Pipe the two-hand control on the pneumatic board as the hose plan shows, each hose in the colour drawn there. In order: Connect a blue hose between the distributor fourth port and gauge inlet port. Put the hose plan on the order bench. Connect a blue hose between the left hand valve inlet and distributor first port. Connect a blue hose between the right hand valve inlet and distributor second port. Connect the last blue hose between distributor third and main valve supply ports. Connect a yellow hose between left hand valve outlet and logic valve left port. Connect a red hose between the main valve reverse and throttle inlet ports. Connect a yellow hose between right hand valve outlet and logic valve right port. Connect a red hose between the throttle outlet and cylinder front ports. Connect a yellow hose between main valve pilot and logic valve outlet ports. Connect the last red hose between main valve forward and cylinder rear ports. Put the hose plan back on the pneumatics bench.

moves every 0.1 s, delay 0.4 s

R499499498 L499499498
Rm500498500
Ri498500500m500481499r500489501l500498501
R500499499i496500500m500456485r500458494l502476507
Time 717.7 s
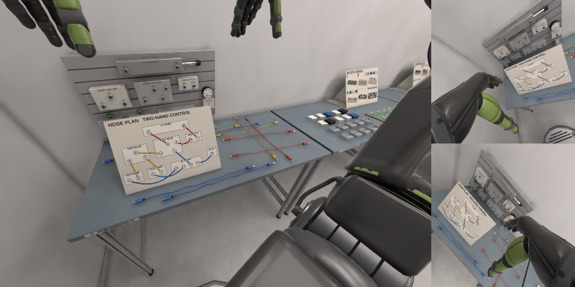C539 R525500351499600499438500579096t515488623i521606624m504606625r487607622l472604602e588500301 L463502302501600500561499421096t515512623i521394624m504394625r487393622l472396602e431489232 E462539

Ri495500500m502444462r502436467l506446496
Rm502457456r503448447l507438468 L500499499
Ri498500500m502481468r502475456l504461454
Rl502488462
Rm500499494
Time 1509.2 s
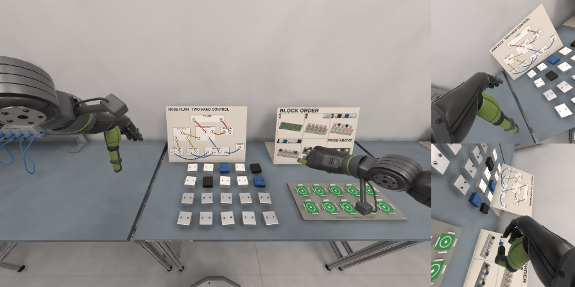C541 R595602341529572563409500542010t517529606i518565608m506543574r490540566l479539560e635556234 L445565320501600499499499400096t515512623i521395624m504394625r488393621l472396602e375531258 E500540

B529453500
B525459500
B521467500
B516475500
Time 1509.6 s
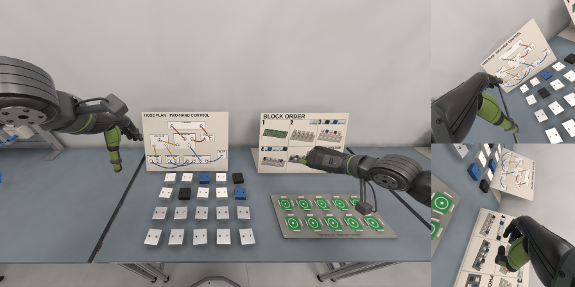C541 R594602341529572563409500542010t517529606i518565608m506543574r490540566l479539560e634556234 L445565320501600499499499400096t515512623i521395624m504394625r488393621l472396602e375531257 E500540

B510484500
B504492500
hold
hold
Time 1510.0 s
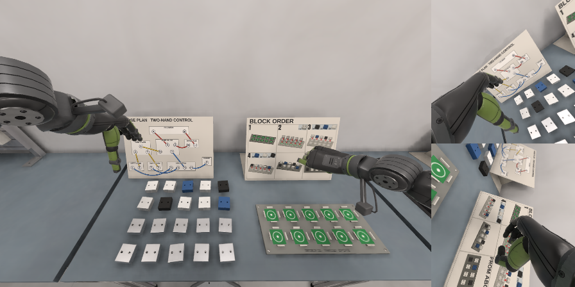C541 R594602341529572563409500542010t517529606i518565608m506543574r490540566l479539560e635556234 L445565320501600499499499400096t515512623i521395624m504394625r488393621l472396602e375532258 E500540

hold
hold
hold
hold
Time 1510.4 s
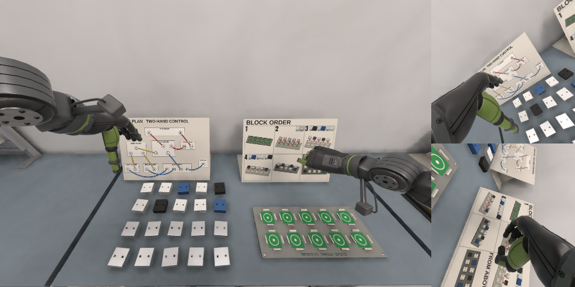C541 R594602341529572563409500542010t517529606i518565608m506543574r490540566l479539560e638556236 L445565320501600499499499400096t515512623i521395624m504394625r488393621l472396602e377532259 E500540

hold
hold
L498500505t500498500i500501500m500502500r500503500l500501501
L499500513499501500500t500493501i500505501m500505500r500506500l500503502
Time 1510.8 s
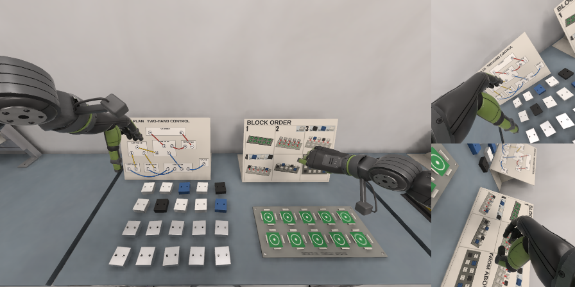C541 R595602341529572563409500542010t517529606i518565608m506543574r490540566l479539560e638556236 L445565320501600499499499400096t515512623i521395624m504394625r488393621l472396602e378531260 E500540

L499501522499502500500t500494501i500505501m500506500
L499502527499502500500t500491501i500507500m500506500r500506500l500507503
L499502531499502500500m500506500r500506500l500503502
L499501533499503500500t500494500i500504498m500511500r500511500l500507503
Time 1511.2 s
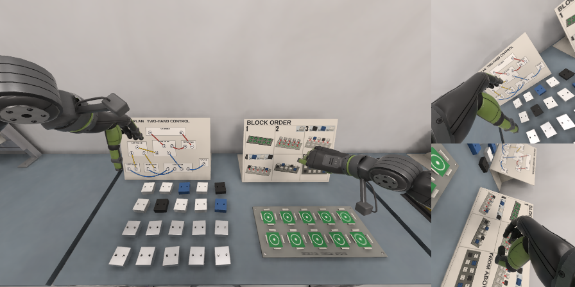C541 R595602341529572563409500542010t517529606i518565608m506543574r490540566l479539560e638556236 L445565322501600499499499400096t515511623i521397625m504395625r488395621l472397603e378531260 E500540

L498501533499503500500t500495500i500505499m500505500r500506500l501507503e511495517
L498501533499502500500t500490500i500507499m500510500r500510500l501506503
L498501534499502500500t500495500i500501500m500501500r500505500l500506502
L498501535499503500500t500486500i500505500m500505500r500506500l500505501
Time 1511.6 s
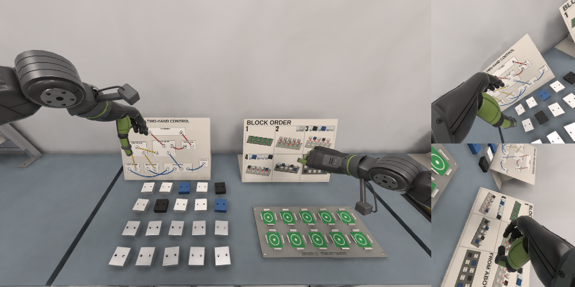C541 R595602341529572563409500542010t517529606i518565608m506543574r490540566l479539560e638556236 L445566334501600497496497400081t515501624i521407626m504403625r488403621l472402606e381530266 E500540

L498500535499503500500t500492500i500506500m500509500r500505500l500511500
L498500534499502500500t500489500i500512500m500512500r500511500
L498501534499502500500t500491500i500512500m500512500r500512500l499505499e518498520
L499501533499503500500t500491500i500512500m500512500r500512500l499508499
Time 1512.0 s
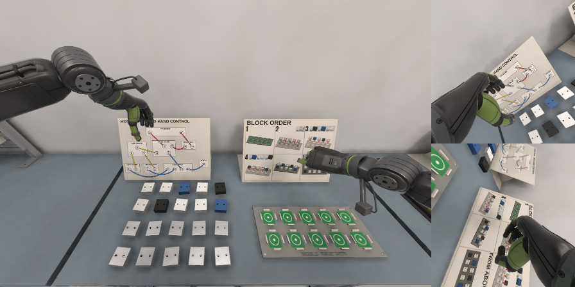C541 R595602341529572563409500542010t517529606i518565608m506543574r490540566l479539560e638556236 L444567347501600494492494400066t515494624i521412625m504412625r488412621l473410609e386529274 E500540

L499503533t500495499i500503500m500502500r500505500l500504500
L499505531500501500500t501484497i500508499m500504499r500504500l500506500
L499503519t500499500i500502500m500501500
Lt501489497i500509498m500506499l500502500
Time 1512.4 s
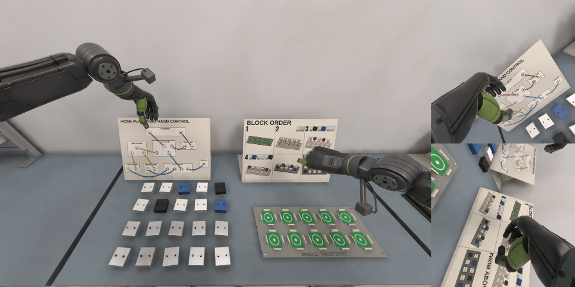C541 R595602341529572563409500542010t517529606i518565608m506543574r490540566l479539560e638556236 L444568362501600491489491401045t515482624i521422625m504422625r488423621l473421609e393529283 E500540

Lt499506502i500500501m500502501
Lt500495500i500503500m500501500
Lt499507502i500497501
Li500498500
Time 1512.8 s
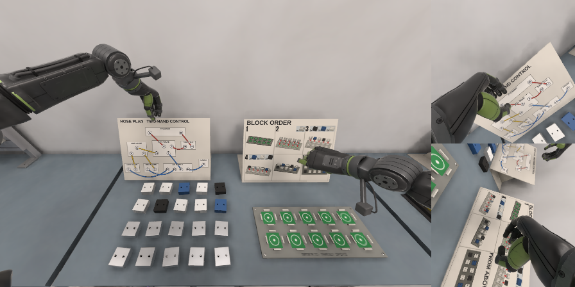C541 R595602341529572563409500542010t517529606i518565608m506543574r490540566l479539560e638556235 L444570375500599490486490401025t516470623i521431625m504428625r488429621l472427609e401530290 E500540

L499500500
L499500500
hold
hold
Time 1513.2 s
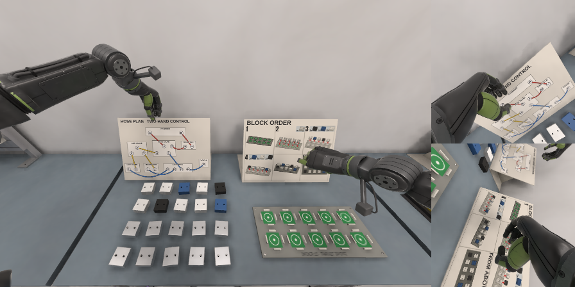C541 R595602341529572563409500542010t517529606i518565608m506543574r490540566l479539560e638556236 L444570375500600491486491401025t515472624i521433625m504431625r488430621l472428609e401530290 E500540

L499499499
L499499501
L500500503
L500501504
L500501505
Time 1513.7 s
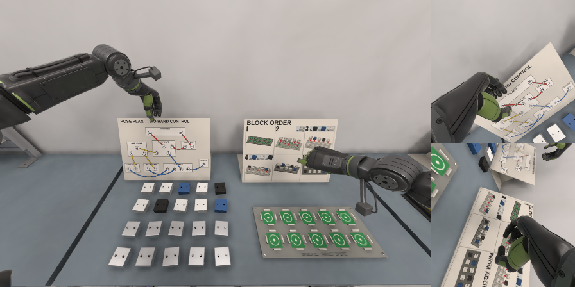C541 R595602341529572563409500542010t517529606i518565608m506543574r490540566l479539560e638556235 L444570375500600490486491401030t515476624i521431625m504431625r488430621l472428609e401530290 E500540

L500500505
L500500504
L499501504
L499501504
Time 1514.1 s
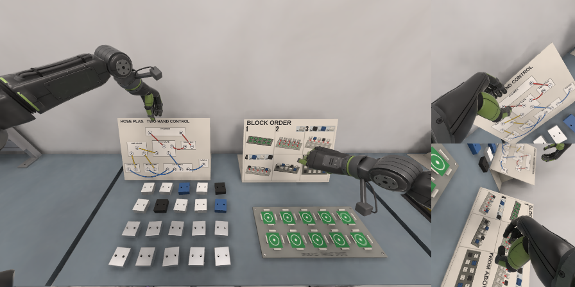C541 R595602341529572563409500542010t517529606i518565608m506543574r490540566l479539560e638556235 L444570377500600490486491401030t515476624i521431625m504431625r488430621l472428609e402531291 E500540

L500500504
L500500504
L500500504
L500500504
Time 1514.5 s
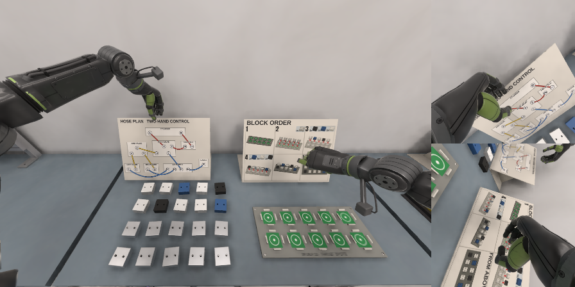C541 R595602341529572563409500542010t517529606i518565608m506543574r490540566l479539560e638556235 L444571379500600490486490401030t515476624i521431625m504431625r488430621l472428609e403531293 E500540

L500501504
L499501505
L499501505
L499501504
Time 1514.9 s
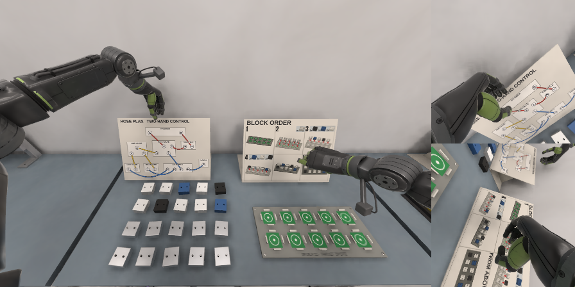C541 R595602341529572563409500542010t517529606i518565608m506543574r490540566l479539560e638556235 L444571382500600490486490401030t515476624i521431625m504431625r488430621l472428609e405532294 E500540

L499500504
L499500504
L499501504
L499501504
